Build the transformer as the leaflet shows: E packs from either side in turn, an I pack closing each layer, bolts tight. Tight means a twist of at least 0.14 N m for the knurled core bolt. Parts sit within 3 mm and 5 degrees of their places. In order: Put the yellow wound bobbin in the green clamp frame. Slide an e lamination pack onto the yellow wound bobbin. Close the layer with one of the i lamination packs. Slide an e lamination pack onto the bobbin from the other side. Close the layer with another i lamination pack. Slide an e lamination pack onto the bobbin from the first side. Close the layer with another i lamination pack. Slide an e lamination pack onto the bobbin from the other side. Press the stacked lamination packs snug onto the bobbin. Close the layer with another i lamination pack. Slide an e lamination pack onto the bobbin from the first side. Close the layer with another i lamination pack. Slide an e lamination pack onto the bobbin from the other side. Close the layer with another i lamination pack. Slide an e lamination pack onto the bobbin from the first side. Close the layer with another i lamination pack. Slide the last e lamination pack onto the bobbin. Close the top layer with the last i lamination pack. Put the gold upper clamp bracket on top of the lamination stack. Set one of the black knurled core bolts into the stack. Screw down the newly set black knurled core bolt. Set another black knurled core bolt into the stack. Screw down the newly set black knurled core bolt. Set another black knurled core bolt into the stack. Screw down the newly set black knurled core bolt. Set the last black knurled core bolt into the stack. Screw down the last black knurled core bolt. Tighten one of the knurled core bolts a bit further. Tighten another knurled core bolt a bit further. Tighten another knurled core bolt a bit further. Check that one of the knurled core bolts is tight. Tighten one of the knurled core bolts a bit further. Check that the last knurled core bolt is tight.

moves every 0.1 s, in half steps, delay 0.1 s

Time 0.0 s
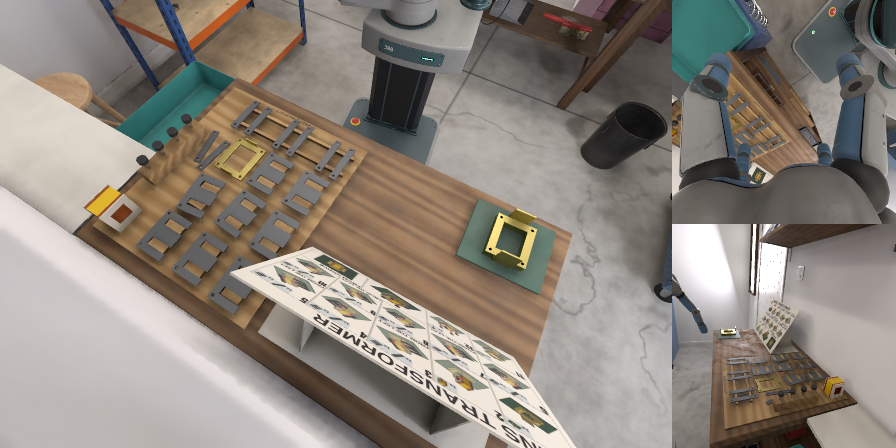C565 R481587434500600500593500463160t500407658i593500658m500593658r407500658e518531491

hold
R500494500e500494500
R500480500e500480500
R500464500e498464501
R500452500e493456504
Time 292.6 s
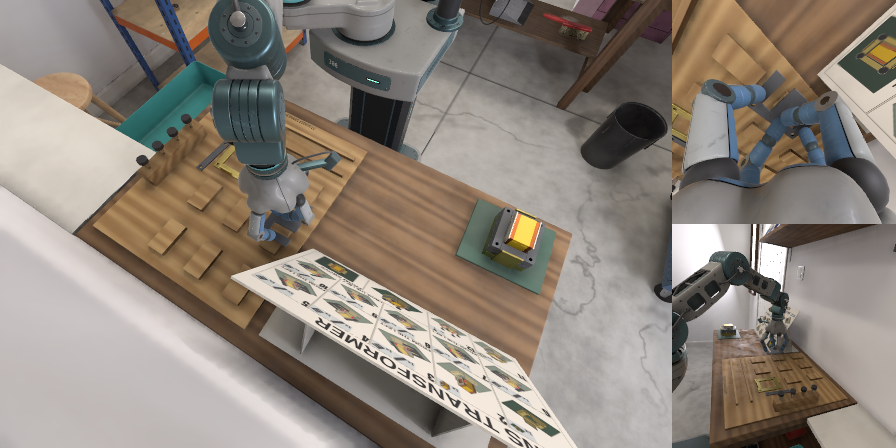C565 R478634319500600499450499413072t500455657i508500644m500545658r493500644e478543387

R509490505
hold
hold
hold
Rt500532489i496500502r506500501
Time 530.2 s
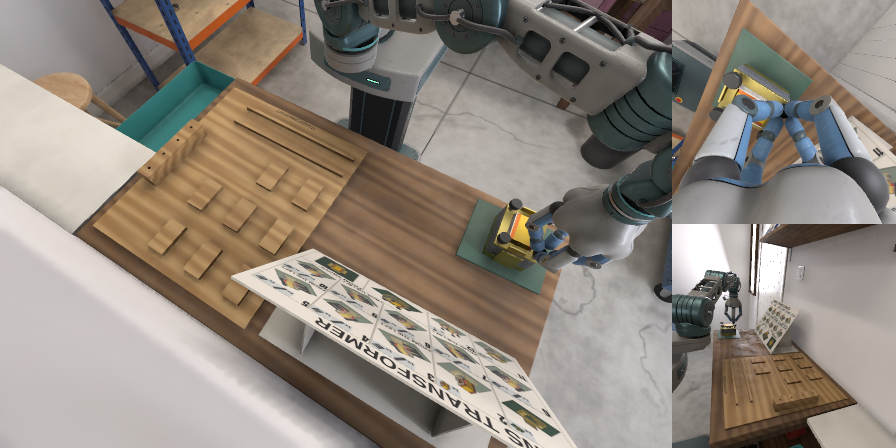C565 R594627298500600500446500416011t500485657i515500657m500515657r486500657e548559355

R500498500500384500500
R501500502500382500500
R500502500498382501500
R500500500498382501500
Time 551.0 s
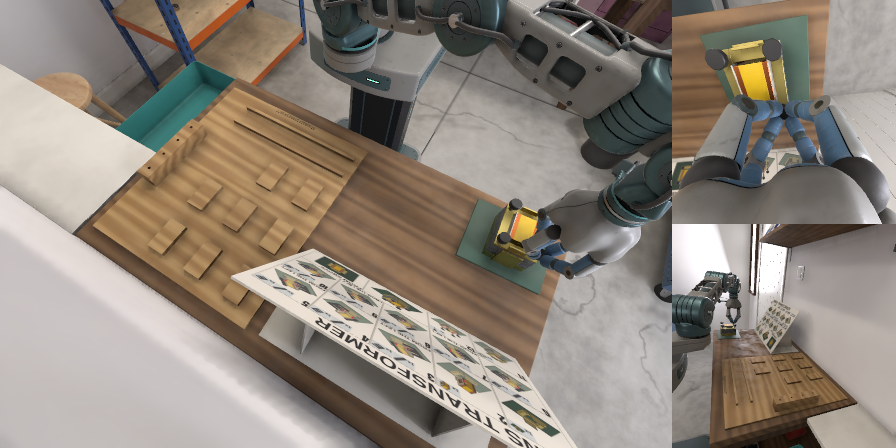C565 R593629298500600500503500400012t500484657i515500658m500516658r484500658e548560355

R500508500500618500500i500500499m500501500
R502508499500618500500m500500499
R502510499502620499500i499500499
R502510499502620499500m500499499r502500500
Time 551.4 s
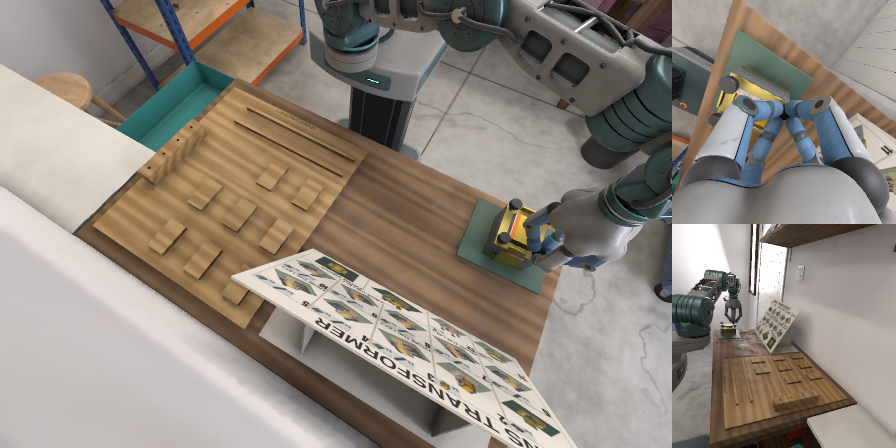C565 R593629299500600500425500434013t500485658i516500658m500517659r484500658e549558355

R500508500500618500500m500498499e502502499
R500500500500618500500r502500500
R500492500500616500500m500497499r502500499
R502492499500580500500
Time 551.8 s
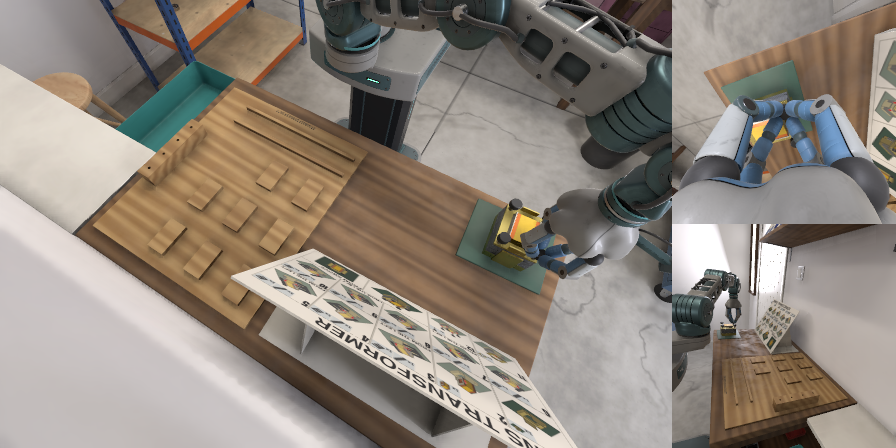C565 R593628299500600500401500516013t500485658i516500658m500517658r485500658e549557355

R502496499500532500500t500500499
Rt500499500r499500500
hold
R498500501500496500500t500496500i504500500m500504500r495500500
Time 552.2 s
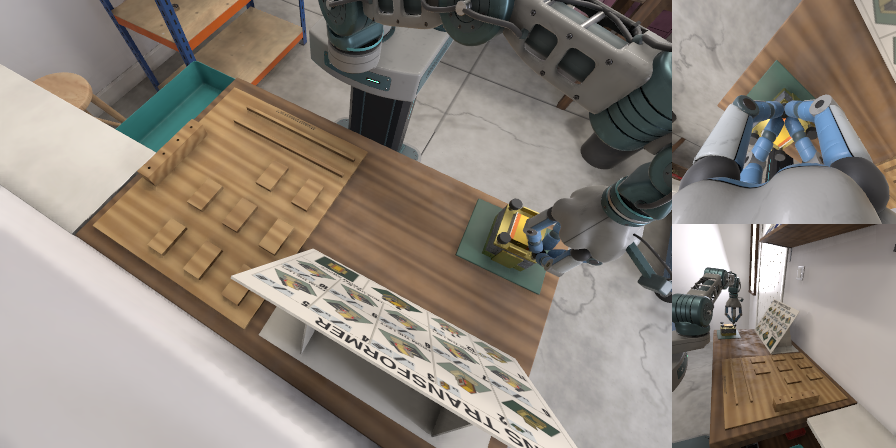C565 R594628298500600500413500550010t500486657i515500657m500515657r486500657e549556355

R498504501500460500500t500492500i508500500m500508500r492500500
R498508501500414500500
R500508500500390500500e497514500
R500502500500384500500
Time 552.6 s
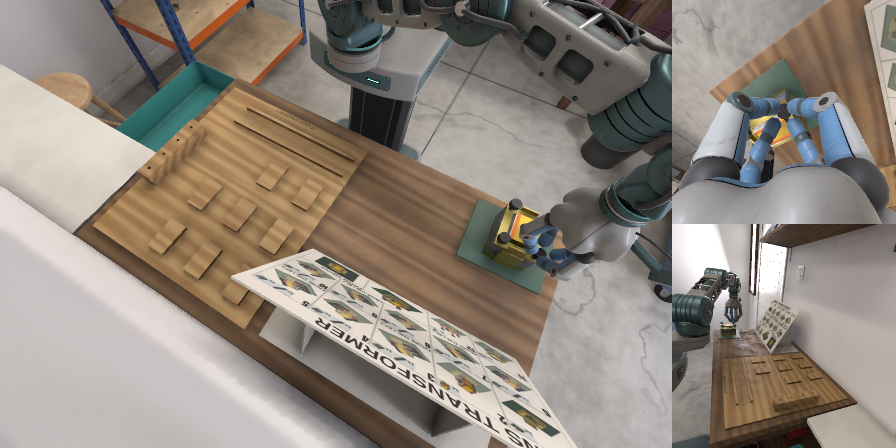C565 R593628299500600500402500521023t500479657i521500657m500521657r480500657e549557355

R499500498500382500500
R498500501500382500500
R498500501500382500500
R500500500500382500500e498508501
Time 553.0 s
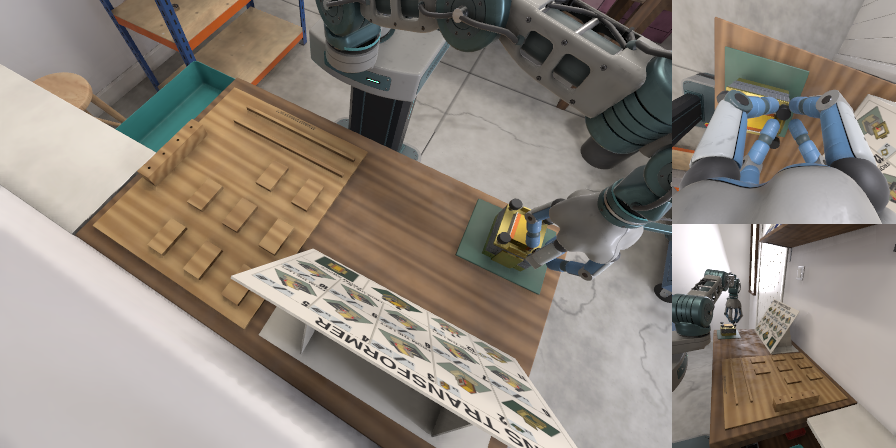C565 R593629298500600500422500438026t500477657i523500657m500523657r478500657e549558355

R500500500500384500500
R500500500500384500500
R500498500500382500500e499508498
R500500500500382500500
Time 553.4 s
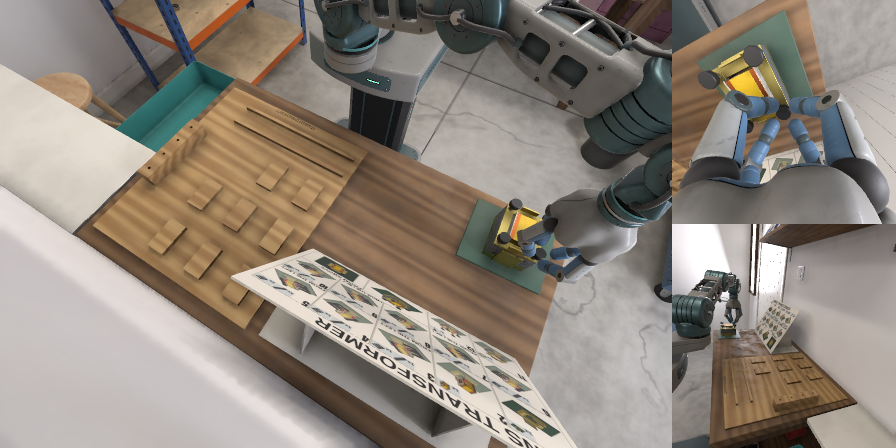C565 R593629298500600500498500400026t500477657i523500657m500523657r478500657e548559355

R500500500500384500500
R500500500500384500500
R500500500500382500500
R500502500500382500500
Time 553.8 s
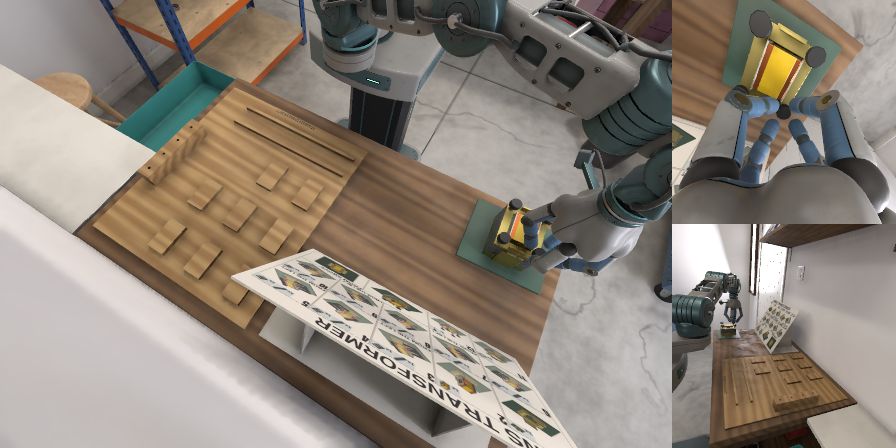C565 R593629298500600500576500434026t500477657i523500657m500523657r478500657e548560355

R498500501498384501500
R498498501498384501500e503512500
R500498500500382500500
R500500500500382500500
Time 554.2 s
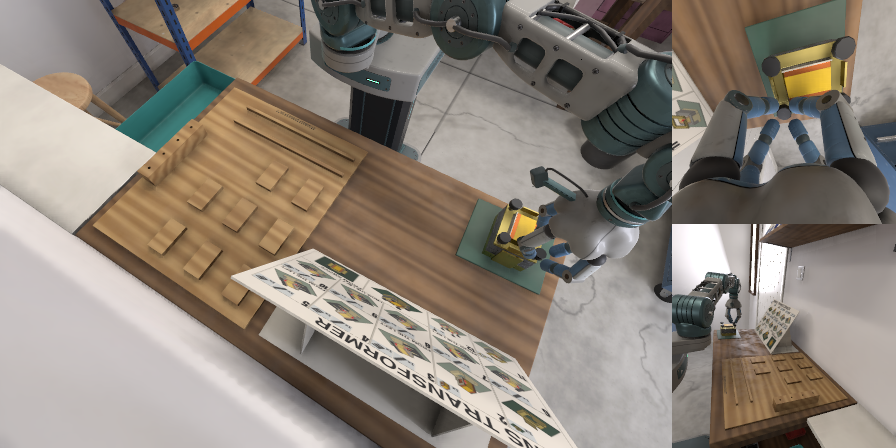C565 R593629299500600500599500517026t500477657i523500657m500523657r478500657e548562355

R501502502500382500500
R501500502498384501500
R500500500498384501500
R500500500500382500500
